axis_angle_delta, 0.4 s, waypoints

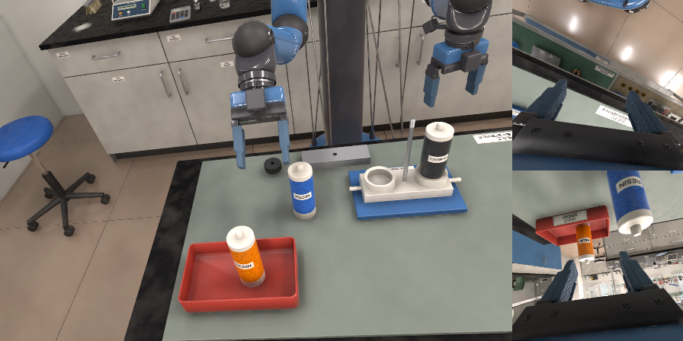R 656 -480 173, 75 -22 -62, 28 96 0, 68. L 518 -12 86, 0 0 -100, 0 100 0, 94. Camera 1149 -540 594, -74 7 -67, 24 96 -17

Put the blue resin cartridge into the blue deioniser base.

right position: -1.4 5.8 -1.0; rotation: 0.82 0.41 0.40 0.1
left position: 0.0 0.0 0.0
